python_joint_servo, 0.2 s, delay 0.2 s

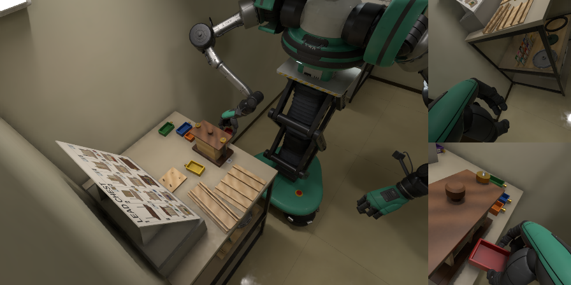R joints 72 43 -120 120 -145 97 2, 336 -202 845, 28 8 -96, 14 -99 -4, 24, tips 15 20 124, 15 73 126, 7 45 63, -10 43 56, -22 42 51. L joints -33 38 26 106 75 -61 -56, 306 409 845, 0 0 -100, -80 60 0, 13, tips 15 -33 124, 24 -61 125, 7 -61 125, -10 -40 66, -21 -39 60. Torso joints 364. Base. Camera 862 297 1672, -41 -48 -78, -67 74 -9
right.servo_j([1.265, 0.744, -2.097, 2.095, -2.534, 1.688, 0.029])
right.gripper.move(0.024)
right.move_thumb(0.015, 0.020, 0.124)
right.move_index(0.015, 0.073, 0.126)
right.move_middle(0.007, 0.045, 0.063)
right.move_ring(-0.010, 0.043, 0.056)
right.move_little(-0.022, 0.042, 0.051)
left.servo_j([-0.575, 0.661, 0.459, 1.859, 1.308, -1.065, -0.972])
left.gripper.move(0.013)
left.move_thumb(0.015, -0.033, 0.124)
left.move_index(0.024, -0.061, 0.125)
left.move_middle(0.007, -0.061, 0.125)
left.move_ring(-0.010, -0.040, 0.066)
left.move_little(-0.021, -0.039, 0.060)
torso.move(0.364)
base.move(0.000, 0.000, 0.000)

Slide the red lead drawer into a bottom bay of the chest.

right.servo_j([1.259, 0.700, -2.074, 2.053, -2.510, 1.688, 0.020])
right.gripper.move(0.009)
right.move_thumb(0.017, 0.041, 0.119)
right.move_index(0.018, 0.053, 0.121)
right.move_little(-0.021, 0.041, 0.051)
